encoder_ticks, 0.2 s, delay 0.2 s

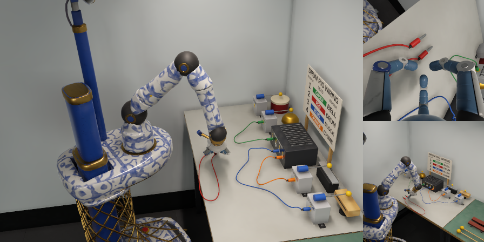R joints 42 40 -3 125 -118 -46 82, 398 -124 52, 33 53 -78, 94 -15 30, 28, tips 0 -22 132, 18 11 132, -19 11 132. Torso joints 535. Base. Camera -484 -1413 1188, 41 75 -53, 86 -51 -6
2531,2500,2013,3474,710,1528,2976,28,0,-22,132,18,11,132,-19,11,132,535,0,0,2048

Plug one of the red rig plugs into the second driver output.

2518,2512,2027,3481,732,1553,2961,28,0,-21,132,19,11,132,-19,11,132,535,0,0,2048
